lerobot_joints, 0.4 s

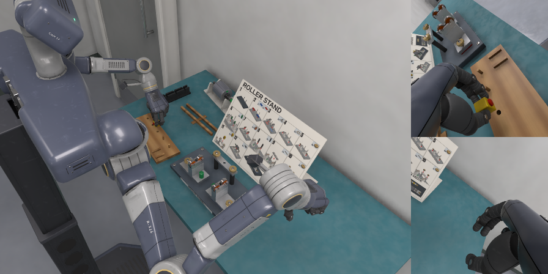R joints 96 70 -49 95 78 -94 -13, 370 -519 369, 0 0 -100, 100 0 0, 37, tips 15 21 124, 24 73 125, 6 73 125, -10 40 66, -22 39 60. L joints 68 60 -100 79 100 -72 -89, 409 245 77, 0 0 -100, 10 100 0, 13, tips 15 -32 124, 24 -60 125, 6 -60 125, -10 -41 57, -22 -42 51. Torso joints 734. Base. Camera -109 -775 1130, 42 56 -71, 79 -61 0
{"right_j1.pos": 96.5, "right_j2.pos": 69.6, "right_j3.pos": -49.0, "right_j4.pos": 94.7, "right_j5.pos": 78.1, "right_j6.pos": -94.1, "right_j7.pos": -13.5, "right_grip.pos": 39, "right_thumb_x.pos": 14.5, "right_thumb_y.pos": 20.8, "right_thumb_z.pos": 124.2, "right_index_x.pos": 23.7, "right_index_y.pos": 72.6, "right_index_z.pos": 125.4, "right_middle_x.pos": 6.0, "right_middle_y.pos": 72.9, "right_middle_z.pos": 124.9, "right_ring_x.pos": -9.9, "right_ring_y.pos": 40.5, "right_ring_z.pos": 65.9, "right_little_x.pos": -21.5, "right_little_y.pos": 39.1, "right_little_z.pos": 59.6, "left_j1.pos": 68.3, "left_j2.pos": 60.2, "left_j3.pos": -100.3, "left_j4.pos": 79.2, "left_j5.pos": 100.2, "left_j6.pos": -71.6, "left_j7.pos": -89.5, "left_grip.pos": 13, "left_thumb_x.pos": 15.1, "left_thumb_y.pos": -32.2, "left_thumb_z.pos": 123.9, "left_index_x.pos": 24.1, "left_index_y.pos": -59.9, "left_index_z.pos": 125.0, "left_middle_x.pos": 5.9, "left_middle_y.pos": -59.6, "left_middle_z.pos": 125.1, "left_ring_x.pos": -9.7, "left_ring_y.pos": -41.3, "left_ring_z.pos": 56.7, "left_little_x.pos": -21.8, "left_little_y.pos": -41.5, "left_little_z.pos": 51.3, "t1.pos": 734.3, "forward.pos": 0.0, "left.pos": 0.0, "turn_left.pos": 0.0}

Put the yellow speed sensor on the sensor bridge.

{"right_j1.pos": 96.5, "right_j2.pos": 69.6, "right_j3.pos": -49.1, "right_j4.pos": 94.7, "right_j5.pos": 78.0, "right_j6.pos": -94.1, "right_j7.pos": -13.5, "right_grip.pos": 39, "right_thumb_x.pos": 14.7, "right_thumb_y.pos": 20.8, "right_thumb_z.pos": 124.3, "right_index_x.pos": 23.6, "right_index_y.pos": 73.1, "right_index_z.pos": 125.0, "right_middle_x.pos": 6.7, "right_middle_y.pos": 72.1, "right_middle_z.pos": 125.1, "right_ring_x.pos": -9.9, "right_ring_y.pos": 40.6, "right_ring_z.pos": 65.8, "right_little_x.pos": -21.3, "right_little_y.pos": 39.0, "right_little_z.pos": 59.6, "left_j1.pos": 66.1, "left_j2.pos": 67.3, "left_j3.pos": -95.9, "left_j4.pos": 88.4, "left_j5.pos": 103.5, "left_j6.pos": -73.3, "left_j7.pos": -77.8, "left_grip.pos": 0, "left_thumb_x.pos": 17.8, "left_thumb_y.pos": -53.6, "left_thumb_z.pos": 116.2, "left_index_x.pos": 21.9, "left_index_y.pos": -49.6, "left_index_z.pos": 121.2, "left_middle_x.pos": 5.3, "left_middle_y.pos": -49.4, "left_middle_z.pos": 120.5, "left_ring_x.pos": -10.7, "left_ring_y.pos": -42.3, "left_ring_z.pos": 55.8, "left_little_x.pos": -21.2, "left_little_y.pos": -40.7, "left_little_z.pos": 52.0, "t1.pos": 734.8, "forward.pos": -0.2, "left.pos": -0.1, "turn_left.pos": 0.0}
